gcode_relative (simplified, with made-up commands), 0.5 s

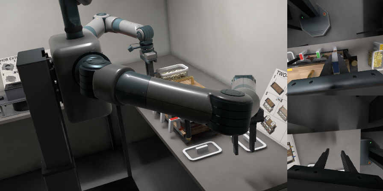R 547 -329 127, 0 0 -100, -97 22 0, 50. L 426 318 223, 1 0 -100, -1 100 0, 22. Base. Camera -51 -1194 820, 25 89 -39, 94 -32 -12

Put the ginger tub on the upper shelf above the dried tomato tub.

T2 G91 G1 X0.3 Y0.1 Z5.4 A0.3 B0.7 C0.0 S57.8
